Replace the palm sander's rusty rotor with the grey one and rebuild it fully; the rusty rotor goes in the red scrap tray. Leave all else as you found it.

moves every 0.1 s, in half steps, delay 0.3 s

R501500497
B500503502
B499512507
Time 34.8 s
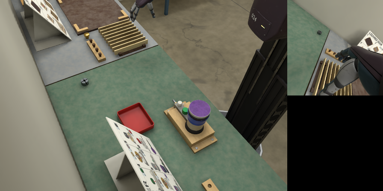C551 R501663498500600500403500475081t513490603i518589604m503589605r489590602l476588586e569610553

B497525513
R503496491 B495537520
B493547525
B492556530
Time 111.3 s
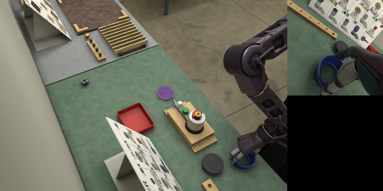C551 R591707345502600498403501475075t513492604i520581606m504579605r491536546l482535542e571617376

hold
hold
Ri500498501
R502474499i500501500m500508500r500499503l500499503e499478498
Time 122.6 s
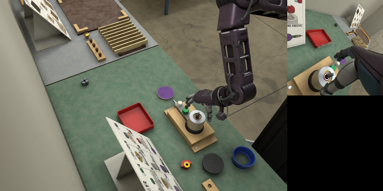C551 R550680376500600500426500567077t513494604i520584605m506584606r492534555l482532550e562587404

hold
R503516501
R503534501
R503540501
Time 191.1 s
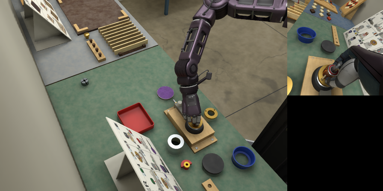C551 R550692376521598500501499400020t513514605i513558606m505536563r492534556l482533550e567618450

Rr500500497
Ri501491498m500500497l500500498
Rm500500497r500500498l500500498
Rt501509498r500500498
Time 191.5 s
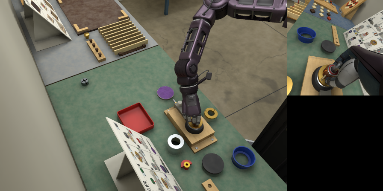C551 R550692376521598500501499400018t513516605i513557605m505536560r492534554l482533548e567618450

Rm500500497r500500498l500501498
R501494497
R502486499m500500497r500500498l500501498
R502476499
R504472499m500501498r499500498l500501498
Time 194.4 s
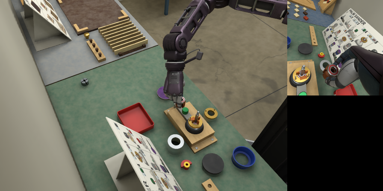C551 R530669380521598494473499404019t513516604i513557605m505538553r492535548l482535543e568609453

R411502518501540502500
R419510515501540502500
R430520512501540502500
R444542509501538502500
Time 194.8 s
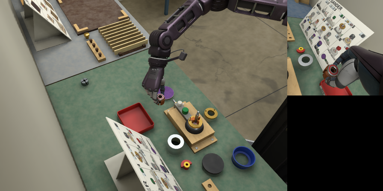C551 R510669384518598488446499416019t513516604i513557605m505538553r492535548l482535543e564609447

R456562508501536502500
R472580505501532502500
R488588502501528502500e495538472
R500592500500526500500
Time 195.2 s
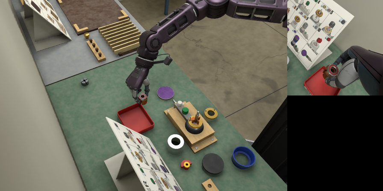C551 R496674387515598483426500432019t513516604i513557605m505538553r492535548l482535543e562614440

R504588501500522500500
R506560498501514502500
hold
R504502499501502502500
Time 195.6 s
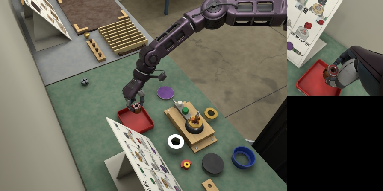C551 R493689387512598481416500445019t513516604i513557605m505538553r492535548l482535543e561619436

hold
hold
R492514502
R485534507497500499500
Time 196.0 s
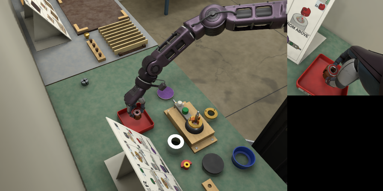C551 R493697387510598481413499451019t513516604i513557605m505538553r492535548l482535543e562624434

R490548507
R497546503
R501534502
R504522499
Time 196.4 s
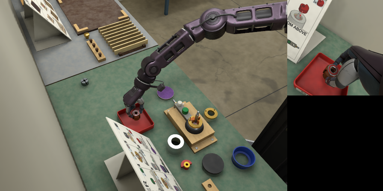C551 R492700388510598480413499451019t513516604i513557605m505538553r492535548l482535543e562628431

hold
R504500499
hold
hold
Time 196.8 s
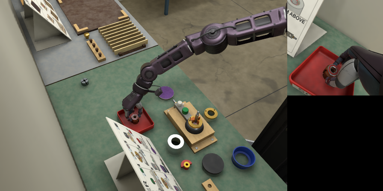C551 R491708389511597480413500451019t513516604i513557605m505538553r492535548l482535543e564636423

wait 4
R506496498
hold
hold
hold
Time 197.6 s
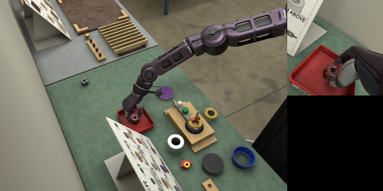C551 R491708389511597480413499451019t513516604i513557605m505538553r492535548l482535543e564637423

Rt501507499i501493498r500501499
Rt500502500i500498500r500501500
Rt500499500i500501500r500499500
Rt500497500i500503500r500499500
Rt500495500i500505500
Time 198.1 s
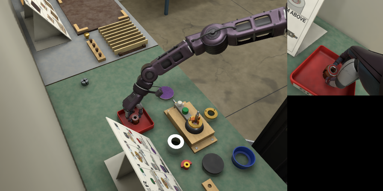C551 R491708389511597480413499451019t513516604i513558605m505538553r492535547l482535543e564636424

Rt500493500i500510500m500499504r500500503l500499503
Rt500497500i500508500m500500505
Rm500500505r500500506l500498505
R502490499m500500505l500500503
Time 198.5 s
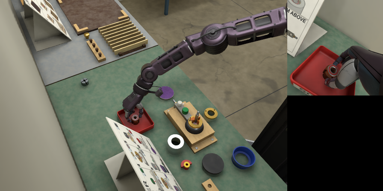C551 R491708388511597480413499451025t513512604i513562605m505537553r492534548l482535543e564636424

R502452499497500499500m500499504r500500504l500500502
R503408501494500496500l500500501
R504378505492500494500l500500501e488408569
R511374503490500495500t500505500i500495500m500500501l501499502e492408561
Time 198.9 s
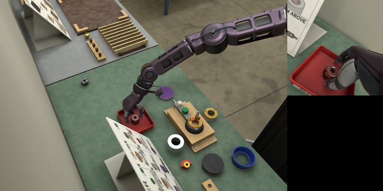C551 R491705388511597479413499451030t513510604i513569605m505537561r492534554l482534548e563634426

R532384500487500494500
R561404499487500492500t500505500i500495500
R592438500484498490500t500501500i500498500
R615468499484498488500t500505499i500494499m500500499r500500499l500500499
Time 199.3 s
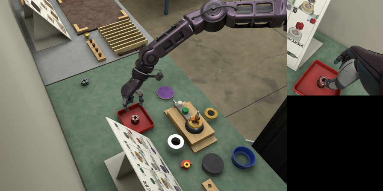C551 R493683389514595473413499451025t513513604i513565605m505536562r492534555l482533550e562617439

R625492498484498488500t500502500i500499500m500501500r500499500l500501500
R629498496484498488500t500504500i500495500
R629500496484498488500t500500501i500501500m500500501r500500501l500500501e549502575
R629500496484498488500i500501500
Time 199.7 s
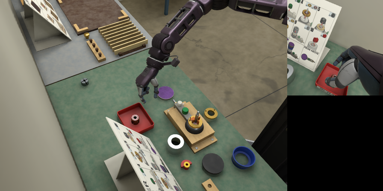C551 R509675388519592465413499451019t513516604i513561605m505536562r492534555l482533550e567609452

R629500496484498488500t500499500
R623504496484498490500
R597528494487500494500
R569552493492500494500
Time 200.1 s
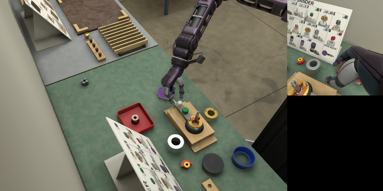C551 R533675388525586456413500450019t513517605i513561605m505536563r492534556l482533550e576608466

R540562487
R522556483
R513552481
R511544482
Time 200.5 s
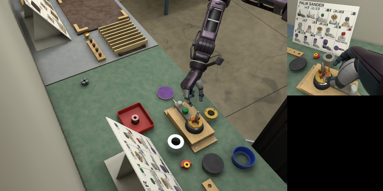C551 R550682387529581449413500450019t513517604i513562605m505536563r492534556l482533550e582613472

R508530487
hold
hold
hold
